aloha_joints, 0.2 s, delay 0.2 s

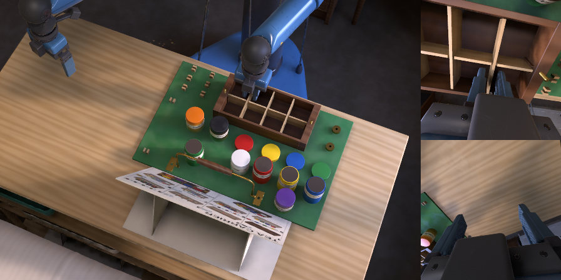R joints 9 31 79 0 -109 2, 602 -302 233, 0 0 -100, -20 -98 0, 94. L joints -12 -13 102 0 -90 17, 348 160 54, 0 0 -100, 10 -99 0, 21. Torso joints 815. Base. Camera 1191 489 1614, -38 -21 -90, -48 88 0
[-0.201, -0.221, 1.783, 0.004, -1.562, 0.302, 0.22, 0.163, 0.536, 1.375, -0.004, -1.909, 0.043, 1.00, 0.815, 0.000, 0.000, 0.000]

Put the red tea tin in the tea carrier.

[-0.123, -0.160, 1.908, 0.005, -1.748, 0.084, 0.68, 0.162, 0.538, 1.370, -0.004, -1.907, 0.043, 1.00, 0.815, 0.000, 0.000, 0.000]
